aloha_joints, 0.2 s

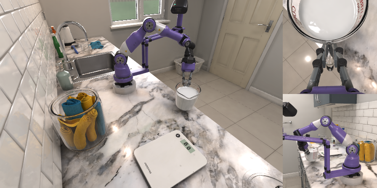R joints -62 37 83 58 50 51, 300 231 109, 43 -35 -83, -62 -78 0, 8. Camera 742 -251 498, -73 37 -58, 47 88 -3
[-1.084, 0.652, 1.454, 1.016, 0.879, 0.896, 0.09]

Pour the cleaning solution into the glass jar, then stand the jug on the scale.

[-1.096, 0.657, 1.449, 1.047, 0.871, 0.884, 0.00]
